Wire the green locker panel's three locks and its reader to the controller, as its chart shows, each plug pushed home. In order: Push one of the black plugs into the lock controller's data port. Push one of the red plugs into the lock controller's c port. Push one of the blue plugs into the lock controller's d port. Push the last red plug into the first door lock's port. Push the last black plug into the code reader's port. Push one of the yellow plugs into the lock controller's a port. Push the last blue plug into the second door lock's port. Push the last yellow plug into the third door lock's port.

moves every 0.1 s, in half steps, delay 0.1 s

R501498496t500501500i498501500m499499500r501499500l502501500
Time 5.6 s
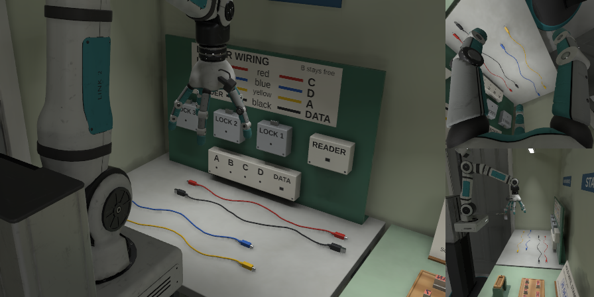C524 R493606516500600500416500554158t500410647i585472647m553573647r447573647l415472647e451511429

Rt500502500i495502501m497496501r503496501l505502501
Rt500514504i486505504m491488504r509488504l514505504
Rt500514504i486505504m491488504r509488504l514505504
Rt500513503i486504503m491488503r509488503l514504503
Rt500508501i486504502m491488502r509488502l514504502
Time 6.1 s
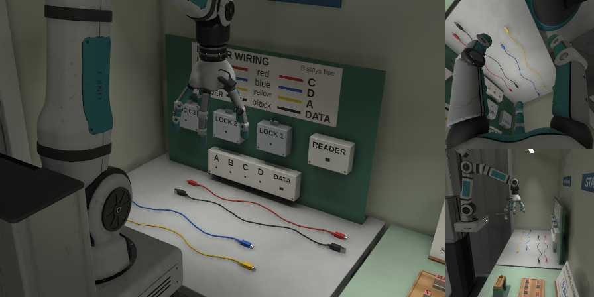C524 R493606516500600500416500554137t500423650i572477650m545562650r455562650l428477650e451511429

Rt500507501i486504502m491488502r509488502l514504502
Rt500507500i486505501m491488501r509488501l514505501
Rt500507500i486505500m491488500r509488500l514505500
Rt500506499i486505499m493491499r507491499l514505499
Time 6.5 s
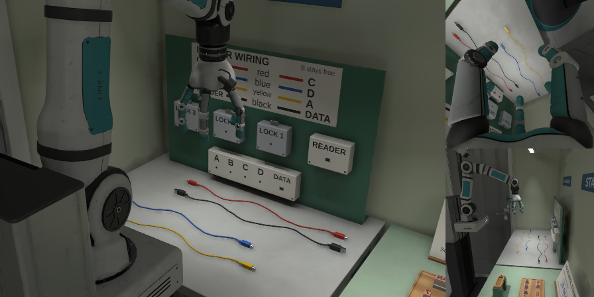C524 R493606516500600500416500554111t500431651i558481652m536549652r464549652l442481652e451511429

Rt500508499i486505499m495493499r505493499l513504499
Rt500509498i486504498m496494498r504494498l511503498
Rt500510497i486504497m497495498r503495498l508503498
Rt500509497i486504497m497496498r503496498l506502498
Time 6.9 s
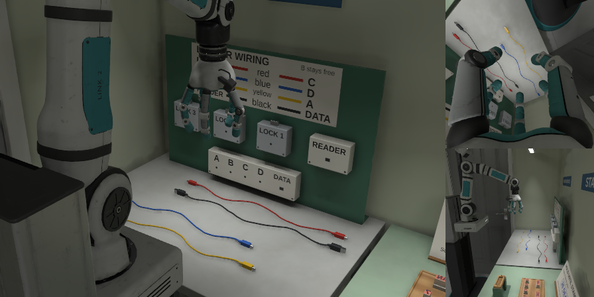C524 R493606516500600500416500554088t500441650i541487651m528539651r472539651l458486651e451511429

Rt500506498i487504496m497496498r503496498l505502498
Ri487504496m497496498r503496498l505501498
R501498496i487504495m497496498r503496498l504501498
Ri488504494
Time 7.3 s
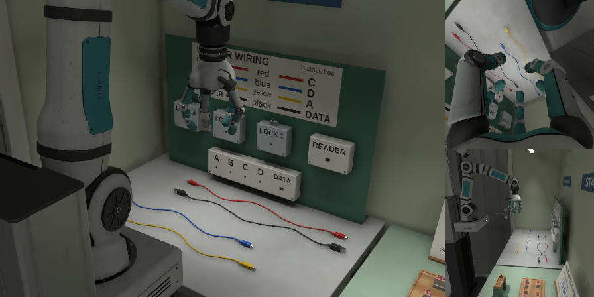C524 R493606516500600500416500554072t500450647i523492646m524533648r476533648l465489648e451511429

Ri488504494
R500498496i488504493
Ri489504493
R501498496i489504492 B500501500
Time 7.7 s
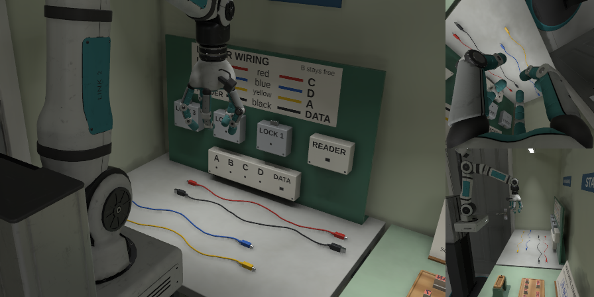C524 R493606515500600500416500554069t500450647i511496640m523532647r477532647l467489647e451511428

Ri490504492 B500508500
Ri490503491 B500520500
Ri491503491 B500533500
Ri491503491 B500543500
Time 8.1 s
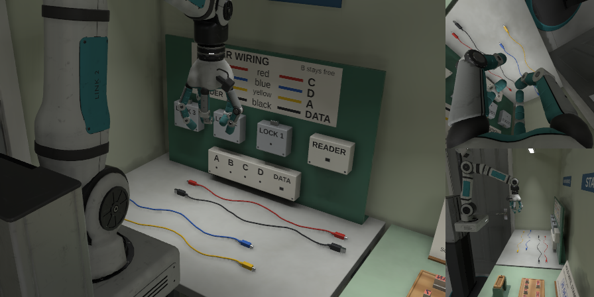C524 R491606517500600500416500554069t500451647i498501630m523532647r477532647l467489647e447511431

Ri492503490 B500550501
Ri492502490 B500554501
Ri493502490 B500553500
Ri493502489 B500549500
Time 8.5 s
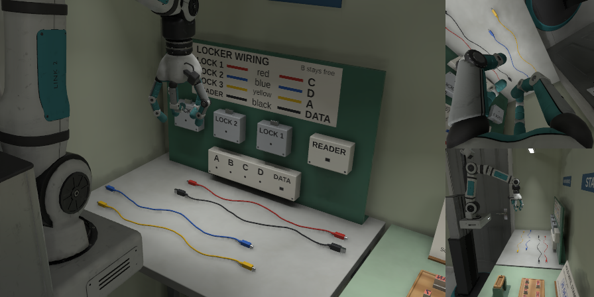C524 R469606531500600500416500554069t500451647i487504617m523532647r477532647l467489647e424511445

Ri494502489 B500541501
Ri495502490 B500531500
Ri497501492 B500519500
Ri498501493
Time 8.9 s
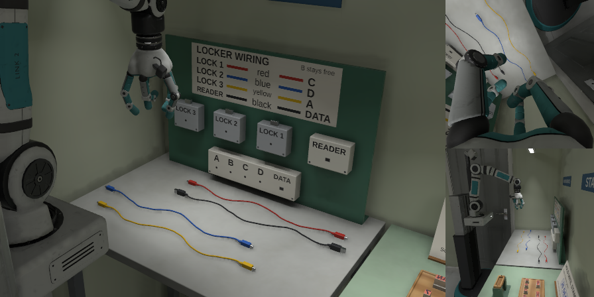C524 R456606539500600500416500554069t500451647i481506606m523532647r477532647l467489647e414511452

Ri499500495
Ri500500495
Ri501500496
Ri501500496
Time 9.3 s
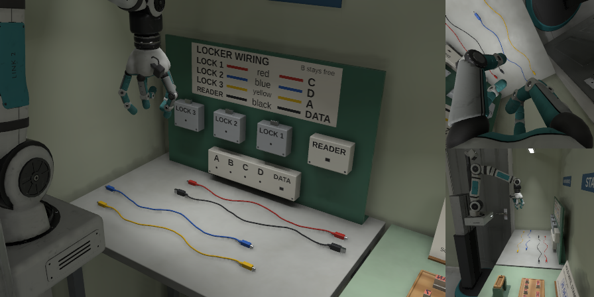C524 R455606539500600500416500554069t500451647i479507599m523532647r477532647l467489647e412511453

Ri501500496
hold
hold
R501500496
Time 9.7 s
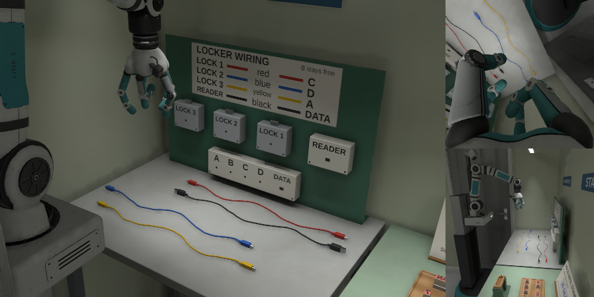C524 R455606540500600500416500554069t500451647i480507594m523532647r477532647l467489647e412511453

R501508496e500510500
R501522498e500524500
R501536498e500536500
R501546498e501540503
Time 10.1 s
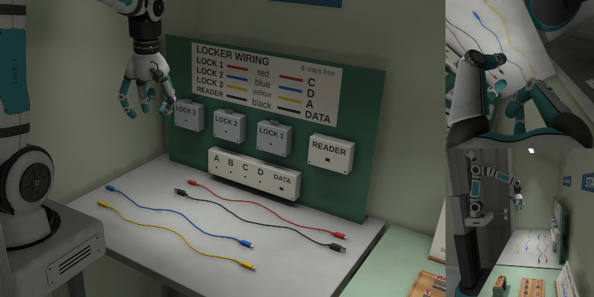C524 R455611540500600500416500554069t500451647i480507593m523532647r477532647l467489647e412516453

R501550496e501540503
R501542496e500540500
R501536498e498540499
R501536498e498540499
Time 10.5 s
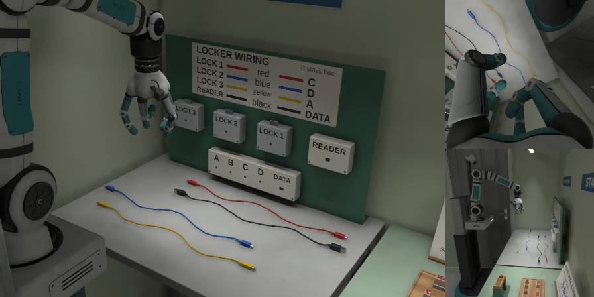C524 R455620540500600500416500554069t500451647i480507593m523532647r477532647l467489647e412523454

R500538496e500540500
R501540496e500540500
R501536498e500540500
R501536498e500540500
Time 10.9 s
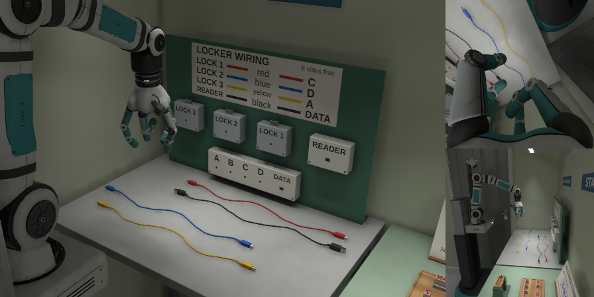C524 R455629540500600500416500554069t500451647i480507593m523532647r477532647l467489647e412532454

R501532498e499540497
R501522496e498536495
R501508496
hold
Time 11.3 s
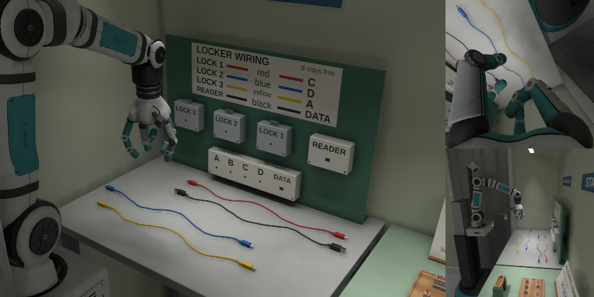C524 R455635540500600500416500554069t500451647i480507593m523532647r477532647l467489647e412541453

hold
hold
hold
Rm496494501r504494501l506502501
hold
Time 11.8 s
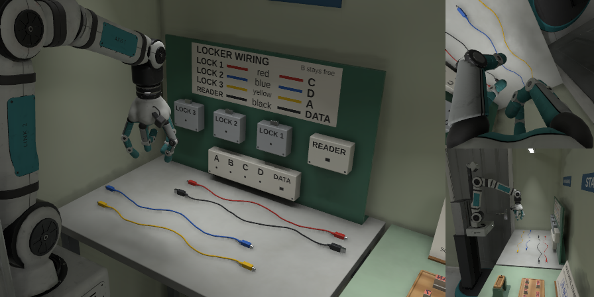C524 R455635540500600500416500554067t500451647i480507593m522531647r478531647l468489647e412541453

Rm495494500r505494500l513504495
Rm495493499r505493499l513504495
Rl512504495
Rl512504494
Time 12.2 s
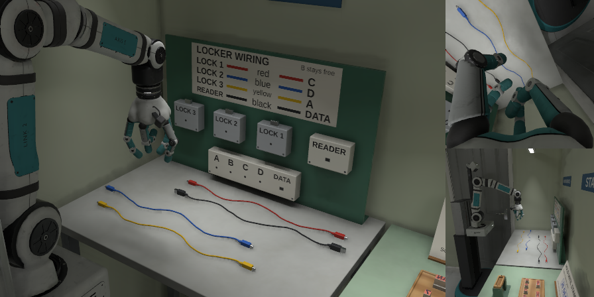C524 R455635540500600500416500554056t500451647i480507593m517524647r483524647l480493644e412541453

Rl512504493
Rl511504493
Rl511504492
Rl510503492
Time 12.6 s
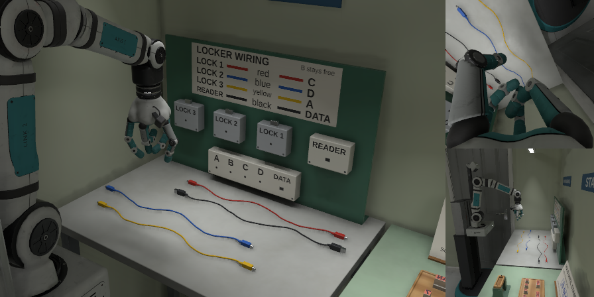C524 R455635540500600500416500554052t500451647i480507593m515521647r485521647l493498636e412541453

Rl510503491
Rl509503491
Rt500511500l509503491
Rt500506504l508503490
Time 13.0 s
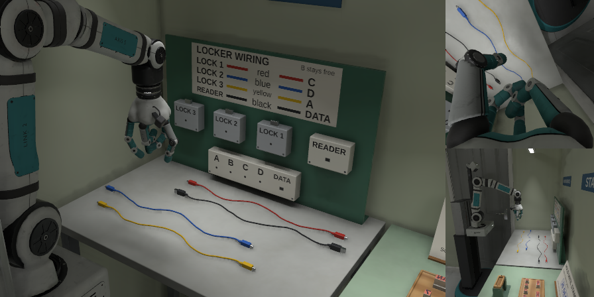C524 R455635540500600500416500554050t500453647i480507593m515521647r485521647l506502625e412541453

Rt500510503l508503490
Rt500518497l507502490
Rt500527489l507502489
Rt500526488l507502489
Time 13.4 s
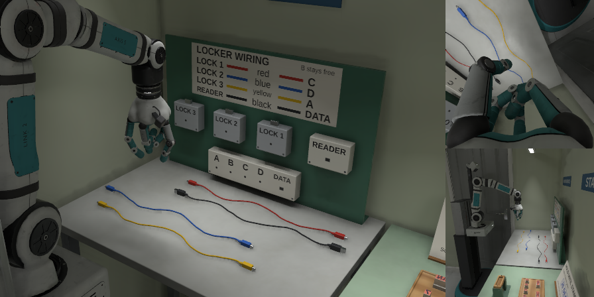C524 R455635540500600500416500554036t500474645i480507591m515521647r485521647l513504617e412541453

Rt500521489l506502489
Rt500516491l506502489
Rt500515492l506502489
Rt500514492l506502489
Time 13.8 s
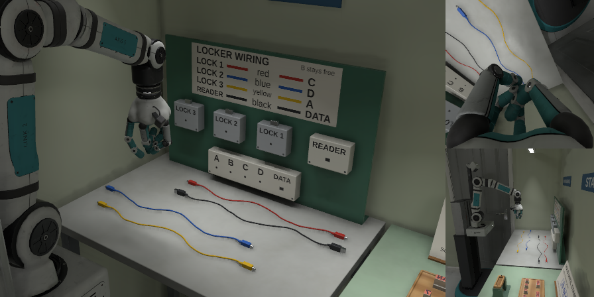C524 R455635540500600500416500554022t500496634i479507590m515521647r485521647l514505615e412541453

Rt500514489l506502489
Rt500516482l506501489
Rt500516485l506500489
R500500500500502500500t500515485l506499489
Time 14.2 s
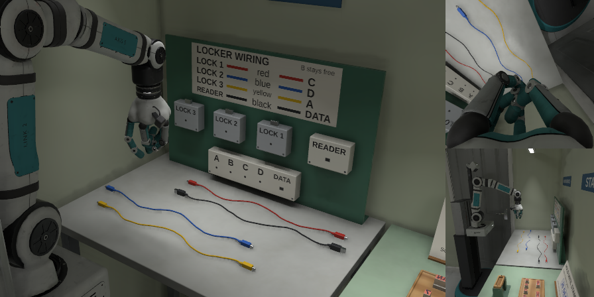C524 R455635540500600500416500554024t500508628i479508586m515521647r485521647l514508611e412541453

R503504508500518504500t500515484l506498489
R511510517501536509500t500515484l507497489
R520520531499558514500t500515484l507497489
R526528542496578520500t500515483l507496489
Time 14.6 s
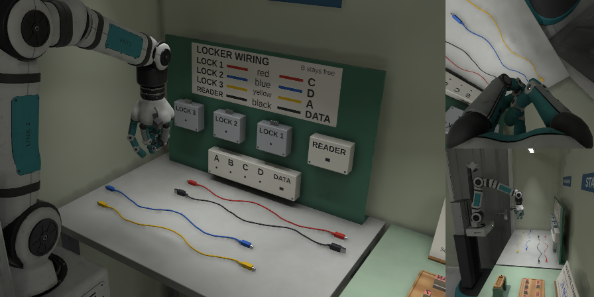C524 R456637543495600500428497569027t500512627i479509585m515521647r485521647l514511608e414541456

R526534549496588522500t500515482l507496489
R524534548494590521500l507496489
R525534546491590522500
R525534546491592524500t500513481l507496489
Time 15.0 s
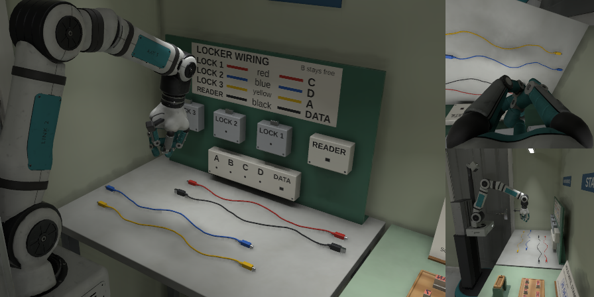C524 R461645554480598503488494599029t500514627i478509583m515521647r485521647l513513606e423545469

R525536546488590525500
R527536547485588527500t500511485l506496489
R527534547482588530500t500511486
R526534544482586530500
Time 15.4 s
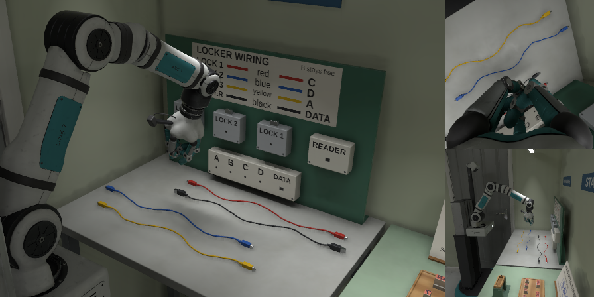C524 R467654567464592513560513579029t500516625i478508582m515521647r485521647l513513604e436555483

R524536544480584531500t500511485l506496490
R522538543479582533500t500511484l506496489
R523542545476580534500t500511483
R524540548475580536500t500511482i502498511
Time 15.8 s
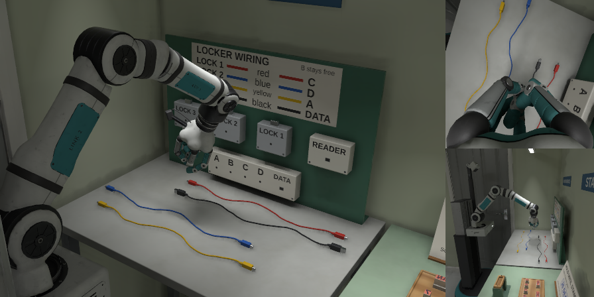C524 R471661576454586522587538532030t500517625i478508582m515521647r485521647l513514603e443561489

R522538547473578537500i502498511
R519538544472572539500t500510487
R509550542478560534500i502499511l506496492
R498562538484546526500
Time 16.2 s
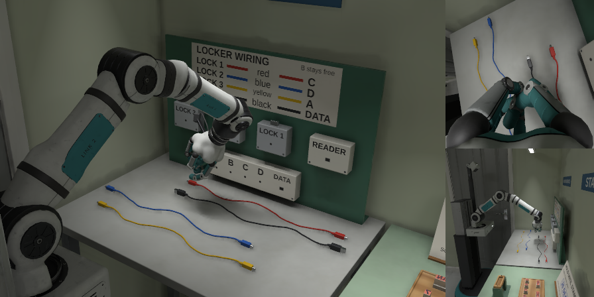C524 R476670588446577533574562474031t500517624i478508581m515521647r485521647l512514602e451573496

R492556525490528513500
R491540512498512506500t500509486
R494518504t500509485
R498504499t500509485
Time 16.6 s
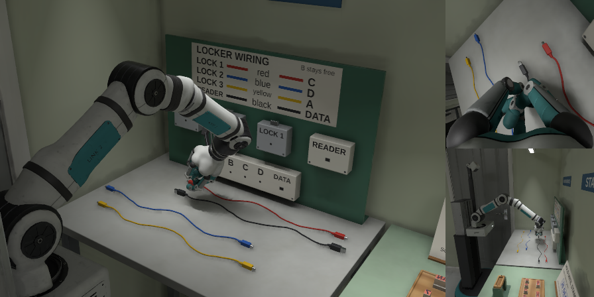C524 R474682593445574538561567458031t500518623i478508581m515521647r485521647l512514601e455581502

Rt500509488
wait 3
Rt500509486
Rt500509485
hold
Rt500508488
R498500499
R489506506500498500500
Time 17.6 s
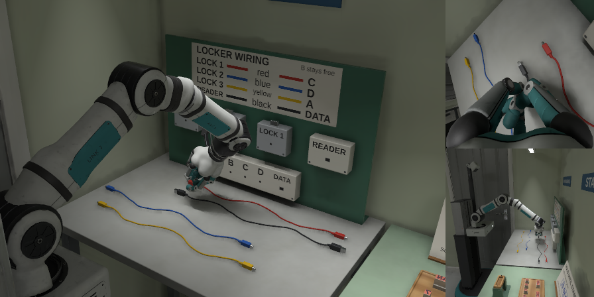C524 R474682593445574538561567458031t500518623i478508581m515521647r485521647l512514601e455581502

R478514513t500508487
R472520517500498500500t500509486
R472522517t500509485
R481522510t500509485
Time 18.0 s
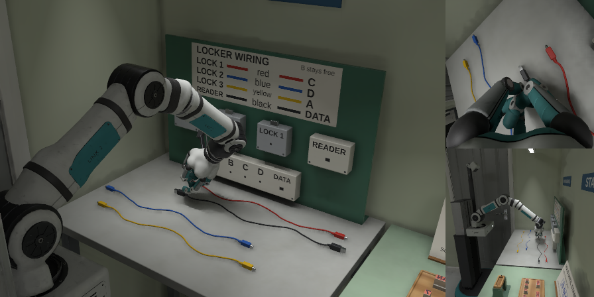C524 R470685596444574537562567459031t500518623i478508581m515521647r485521647l512514601e453583504

R490522503t500508488
R498518499
R501512498
R501506496t500508487
